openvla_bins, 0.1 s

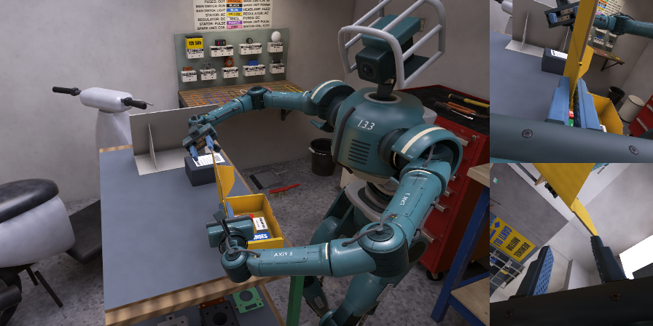R -131 -34 1073, 20 48 -86, 83 -55 -12, 47. L -54 121 932, -19 -48 86, 98 -17 11, 7. Base. Camera 1596, 1 -87 -49

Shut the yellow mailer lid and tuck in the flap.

125 128 126 131 133 118 109 128 128 128 128 128 128 12 128 128 128
